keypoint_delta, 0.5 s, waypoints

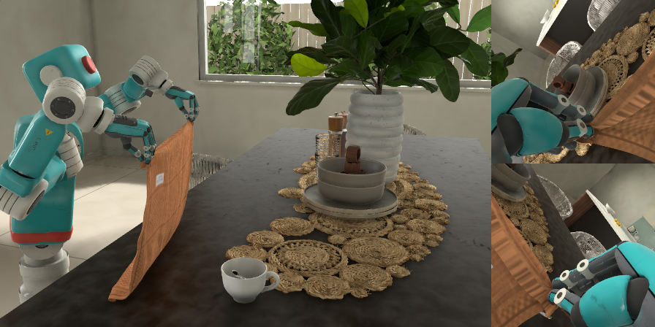R -171 196 778, 27 93 23, 91 -33 24, 0, tips 12 23 81, 15 32 83, 2 29 83, -8 28 80, -18 30 72. L -141 194 1169, 26 97 -2, -96 26 7, 0, tips 9 -28 83, 15 -34 83, 2 -35 83, -8 -28 80, -18 -30 72. Camera 480, 0 26 97, 100 0 0

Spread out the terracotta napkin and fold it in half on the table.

R564539503480505486481509483t504535473i494476483m502488491l500500500 L554543496502500500502500500t508459467i496524484m502513493r500499501l500500500
